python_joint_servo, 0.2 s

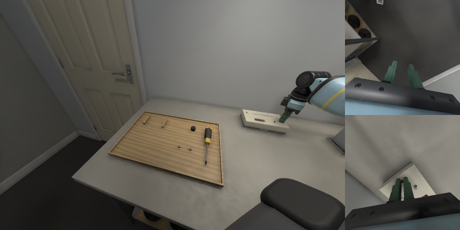R joints 92 84 -51 58 82 -97 -50, 391 -748 60, 2 0 -100, -38 92 0, 8. L joints 134 69 -96 78 93 -98 9, 518 537 106, -1 1 -100, 0 100 1, 30. Torso joints 361. Base. Head -25 36. Camera 209 -37 428, 73 -34 -59, -42 -91 0
right.servo_j([1.598, 1.467, -0.882, 1.009, 1.439, -1.691, -0.879])
right.gripper.move(0.008)
left.servo_j([2.336, 1.211, -1.680, 1.369, 1.620, -1.705, 0.157])
left.gripper.move(0.030)
torso.move(0.361)
base.move(0.000, 0.000, 0.000)
head.move(-0.437, 0.628)

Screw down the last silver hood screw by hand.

right.servo_j([1.684, 1.468, -0.978, 0.999, 1.454, -1.689, -0.393])
right.gripper.move(0.000)
left.servo_j([2.338, 1.211, -1.680, 1.370, 1.620, -1.707, 0.158])
